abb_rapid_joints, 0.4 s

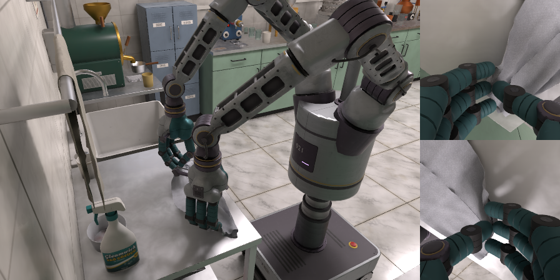R joints -26 53 -37 98 14 37 38, 703 -176 935, -1 0 -100, 68 -74 0, 0, tips 0 -10 231, 37 4 233, 0 17 235, -37 2 233. L joints 10 50 15 93 -45 47 76, 731 187 931, 0 0 -100, -74 -67 0, 0, tips 0 19 230, 37 -4 232, 0 -9 235, -37 0 233. Torso joints 177. Camera 1034 856 1695, -36 -78 -52, -91 42 0
T_ROB_R: MoveAbsJ [-26.4,53.3,-36.7,97.8,14.3,36.9,38.0], vmax, fine, tool0;
T_ROB_R: g_MoveTo 0.0;
T_ROB_R: Set_thumb [0.0,-10.0,230.7];
T_ROB_R: Set_index [36.8,3.6,232.6];
T_ROB_R: Set_middle [0.0,16.7,235.5];
T_ROB_R: Set_ring [-36.8,2.2,232.6];
T_ROB_L: MoveAbsJ [10.4,49.8,14.7,93.1,-45.0,47.4,75.5], vmax, fine, tool0;
T_ROB_L: g_MoveTo 0.0;
T_ROB_L: Set_thumb [0.0,18.5,230.2];
T_ROB_L: Set_index [36.8,-4.1,232.4];
T_ROB_L: Set_middle [0.0,-9.2,234.9];
T_ROB_L: Set_ring [-36.8,0.1,232.8];
Set_torso [177.2];

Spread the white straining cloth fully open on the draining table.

T_ROB_R: MoveAbsJ [-26.9,52.3,-37.1,98.0,13.8,37.8,37.7], vmax, fine, tool0;
T_ROB_R: g_MoveTo 0.2;
T_ROB_R: Set_thumb [0.0,-2.6,227.3];
T_ROB_R: Set_index [36.9,3.4,232.6];
T_ROB_R: Set_middle [0.0,7.9,232.4];
T_ROB_R: Set_ring [-36.9,1.3,232.9];
T_ROB_L: MoveAbsJ [10.3,48.4,14.8,94.0,-44.4,47.9,75.8], vmax, fine, tool0;
T_ROB_L: Set_thumb [0.0,13.0,228.0];
T_ROB_L: Set_index [36.9,-3.7,232.2];
T_ROB_L: Set_middle [0.0,-2.2,232.3];
T_ROB_L: Set_ring [-36.9,0.5,232.5];
